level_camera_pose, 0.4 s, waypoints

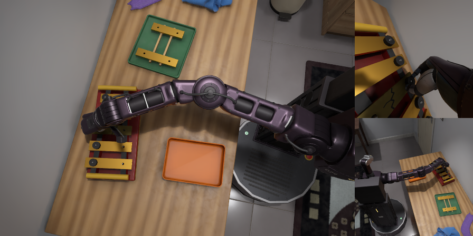R -281 805 169, -5 98 17, -96 0 -27, 11, tips 14 22 104, 13 55 105, 6 37 54, -8 35 48, -18 34 44. Base. Camera 892, -1 97 25, 100 1 0
R430701292495598517404500473011t500500500i500500500m500500500r500500500l500500500 B500500500

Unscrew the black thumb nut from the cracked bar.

R431701292460589521455501411000t500514496i502486495m500501500r500500499l500499500
